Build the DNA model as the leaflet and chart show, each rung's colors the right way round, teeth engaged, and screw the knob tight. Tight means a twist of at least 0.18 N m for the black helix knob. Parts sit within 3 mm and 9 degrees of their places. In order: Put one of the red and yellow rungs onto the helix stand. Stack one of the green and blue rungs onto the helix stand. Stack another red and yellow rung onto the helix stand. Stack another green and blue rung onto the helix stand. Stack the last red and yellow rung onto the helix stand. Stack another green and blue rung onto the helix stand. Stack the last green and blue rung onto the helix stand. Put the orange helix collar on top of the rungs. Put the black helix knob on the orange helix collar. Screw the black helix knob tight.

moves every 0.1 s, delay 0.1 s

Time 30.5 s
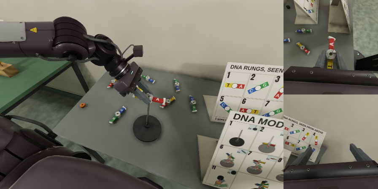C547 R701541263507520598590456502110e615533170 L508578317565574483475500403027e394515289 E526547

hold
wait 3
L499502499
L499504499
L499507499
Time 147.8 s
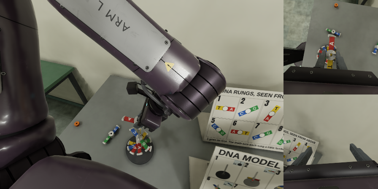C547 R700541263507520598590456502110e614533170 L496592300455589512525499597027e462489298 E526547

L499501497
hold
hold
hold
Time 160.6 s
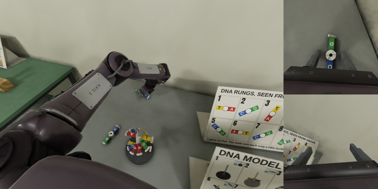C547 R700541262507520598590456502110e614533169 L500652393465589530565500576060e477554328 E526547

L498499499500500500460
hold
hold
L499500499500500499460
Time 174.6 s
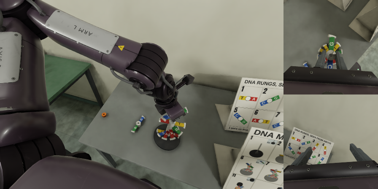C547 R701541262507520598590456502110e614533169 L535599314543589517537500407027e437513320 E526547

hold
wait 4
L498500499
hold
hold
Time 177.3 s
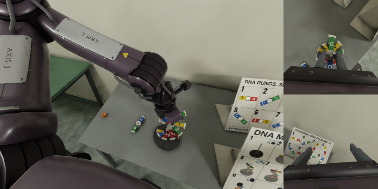C547 R701541262507520598590456502110e614533169 L535605314543589517537500407027e439515322 E526547

L498505499
L498505499
L498505499
L498505499
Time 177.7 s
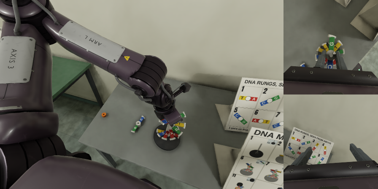C547 R700541262507520598590456502110e614533169 L535607314543589517537500407027e439516323 E526547

L498505499
L499505499
L499503499
L499501499
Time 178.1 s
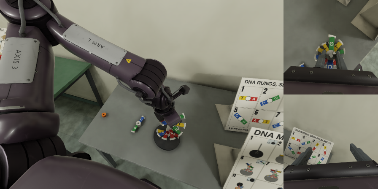C547 R700541262507520598590456502110e614533169 L535610314542589517537500407027e440518324 E526547

L498501499
L498502499
hold
hold
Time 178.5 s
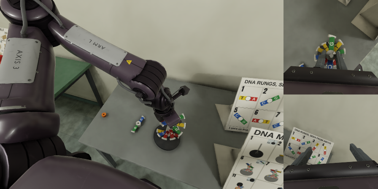C547 R701541262507520598590456502110e614533169 L535610314543589517537500407027e440518324 E526547

L498500499
L498501499
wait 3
L498501499500500501533
hold
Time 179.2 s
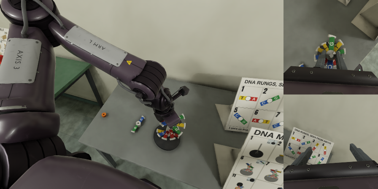C547 R700541262507520598590456502110e614533169 L535611314543589517537500407027e441518324 E526547

hold
hold
hold
hold
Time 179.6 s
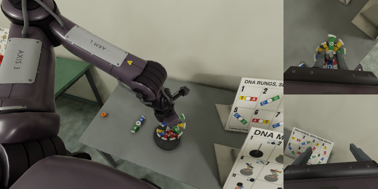C547 R701541262507520598590456502110e614533169 L535611314542589517537500407038e441518324 E526547

hold
hold
L499495500
L499489500
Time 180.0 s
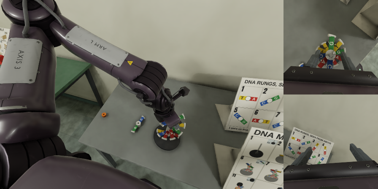C547 R701541262507520598590456502110e614533169 L535611314542589517537500407060e441518324 E526547

L498481500e494490494
L498474500e492487492
L499472499e492488493
L499475499e494490494
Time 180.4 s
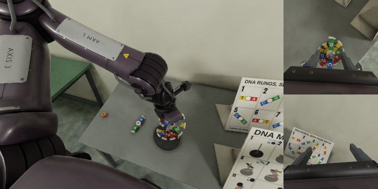C547 R701541262507520598590456502110e614533169 L535603314542589517537500407060e438514321 E526547

L499480500e495492495
L499485500e497494496
L499491500e500497498
L499496500e500498500
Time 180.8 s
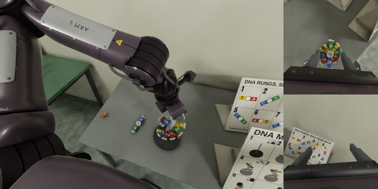C547 R701541262507520598590456502110e614533169 L535595314542589517537500407060e436511319 E526547

Le502500501
hold
hold
L489500503500498499500
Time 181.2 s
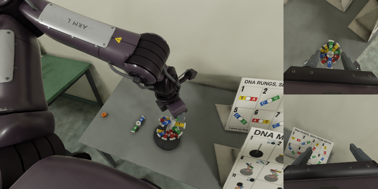C547 R701541262507520598590456502110e614533169 L535594314542589517537500407060e436511319 E526547

L479500508500495499500
L467499513500491500500e472505494
L460500516500488500500e467507491
L457504518500486500500e466512491
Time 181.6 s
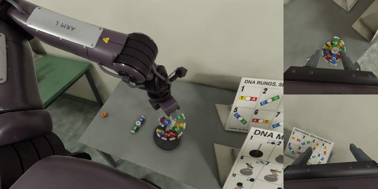C547 R700541262507520598590456502110e614533169 L527594318541589520544500410060e427513317 E526547

L458510518500484500500
L461518517500484500500
L465525516500485501500
L469531515500485501500
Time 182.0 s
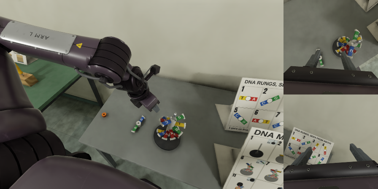C547 R701541262507520598590456502110e614533170 L510598325536589529563499423060e413520314 E526547

L474535512500485500500e492525506
L480539508500487500500e498528510
L486542505500490500500e504525511
L491544503501492500500e507526512
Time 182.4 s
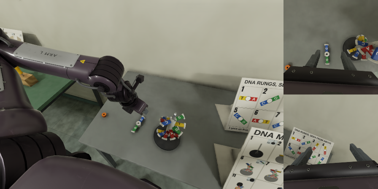C547 R701541262507520598590456502110e615534170 L498614331528589535578500438060e408532316 E526547

L494543502501493500500e508528512
L496537501500495500500e507521509
L496530500500497500500e505517506
L497523499e502516503
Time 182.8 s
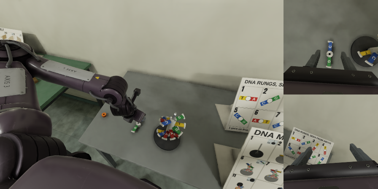C547 R701541262507520598590456502110e614533169 L496632332524589538585500447060e411542320 E526547

L498516499e500513501
L499508500
L499502500
hold
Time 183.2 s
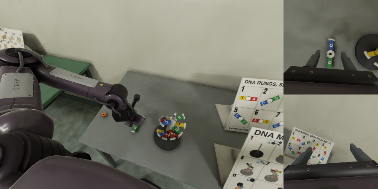C547 R701541262507520598590456502110e614533169 L495640332524589539585500448060e411547321 E526547

hold
hold
L499504499
L499510499
L499516500
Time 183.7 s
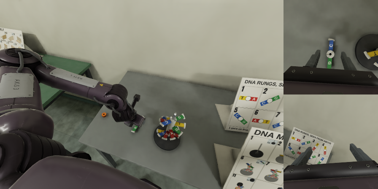C547 R701541262507520598590456502110e614533170 L495641332524589539585500448060e411548321 E526547

L499519500
L499519500
L499516500
L499511500e500511499
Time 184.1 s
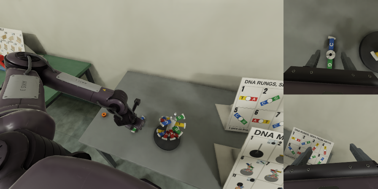C547 R701541262507520598590456502110e614533169 L496649332523589539585500448060e413551322 E526547

L499507499e498511498
L498504500
L499501500
hold
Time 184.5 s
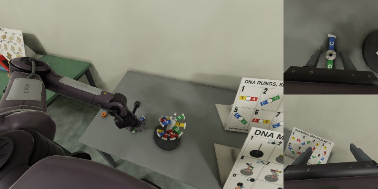C547 R701541262507520598590456502110e614533169 L495652332524589539585500448060e412555321 E526547

L499500499500500500460
L499500500500500500460
L499499500500500499460
hold
hold
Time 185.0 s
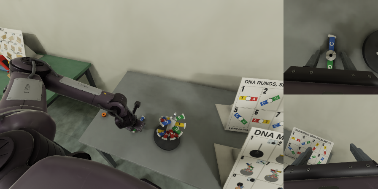C547 R701541262507520598590456502110e614533169 L496652332524589539585500448060e412555321 E526547

L499500499500500500460
L499500499500500500468
hold
hold
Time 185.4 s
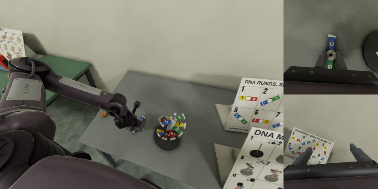C547 R701541262507520598590456502110e614533169 L496652332524589539585500448027e412555321 E526547

L498500500
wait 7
L500501500
hold
hold
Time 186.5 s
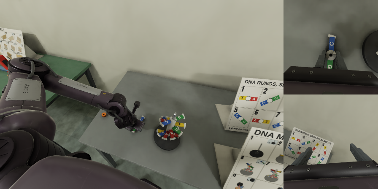C547 R701541262507520598590456502110e614533170 L496652332524589539585500448027e412555321 E526547

L499491499
L499480499
L499468500
L500459500
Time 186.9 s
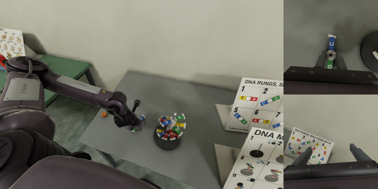C547 R701541262507520598590456502110e614533169 L496648332524589538585499448027e411553321 E526547

L501455499e502478500
L503454498e505479502
L506455498500501501500e508478503
L508456498
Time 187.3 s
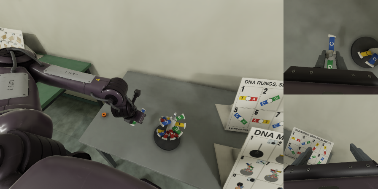C547 R701541262507520598590456502110e614534169 L497630332525589539585499448027e410546320 E526547

L510456497
L512457494e515466502
L513458493e517455497
L514458492e517453492
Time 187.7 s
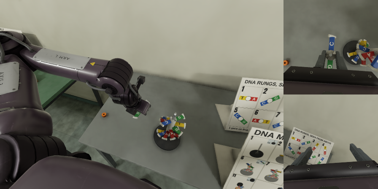C547 R701541262507520598590456502110e614533169 L501611330524589538585500447027e415534321 E526547

L518460490e519455490
L522463489e523459490
L528471486e531467494
L533482483e539469494
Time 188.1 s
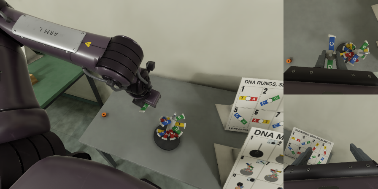C547 R701541262507520598590456502110e614533170 L509593327524589539585500447027e424515317 E526547

L536493482e546472493
L537501481e548480496
L532506483e544491499
L526507486e537496500
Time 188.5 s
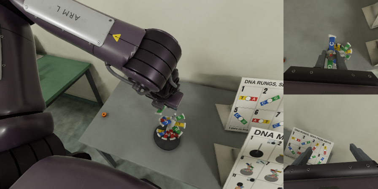C547 R701541262507520598590456502110e614533170 L525589319523589538585501447027e443503314 E526547

L517508490
L510507494
L505504497
hold
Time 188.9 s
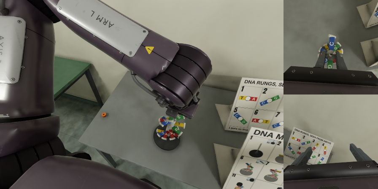C547 R700541263507520598590456502110e614533169 L534593315524589538585500447027e455502314 E526547

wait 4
L498499499
hold
hold
hold
L498499500
hold
